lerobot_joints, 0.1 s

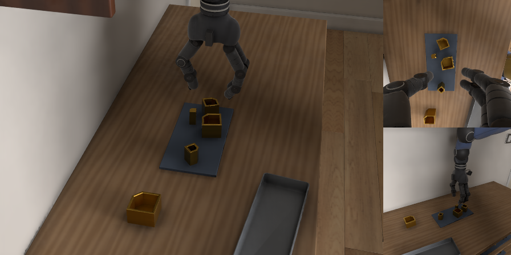R joints 132 43 -130 120 -68 21 -9, 663 -270 152, 0 1 -100, -98 18 1, 63, tips 0 -43 177, 15 42 178, -15 42 178. Torso joints 530. Camera 635 784 833, 6 -79 -61, -100 -8 1
{"j1.pos": 131.6, "j2.pos": 42.8, "j3.pos": -129.6, "j4.pos": 119.6, "j5.pos": -67.8, "j6.pos": 21.1, "j7.pos": -9.4, "grip.pos": 41, "thumb_x.pos": 0.0, "thumb_y.pos": -43.4, "thumb_z.pos": 176.8, "index_x.pos": 15.2, "index_y.pos": 41.8, "index_z.pos": 178.1, "middle_x.pos": -15.2, "middle_y.pos": 41.8, "middle_z.pos": 178.1, "t1.pos": 530.2}

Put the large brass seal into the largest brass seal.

{"j1.pos": 130.7, "j2.pos": 43.4, "j3.pos": -130.2, "j4.pos": 120.1, "j5.pos": -66.8, "j6.pos": 19.3, "j7.pos": -15.4, "grip.pos": 41, "thumb_x.pos": 0.0, "thumb_y.pos": -43.7, "thumb_z.pos": 176.9, "index_x.pos": 15.2, "index_y.pos": 42.2, "index_z.pos": 178.1, "middle_x.pos": -15.2, "middle_y.pos": 42.2, "middle_z.pos": 178.1, "t1.pos": 530.2}
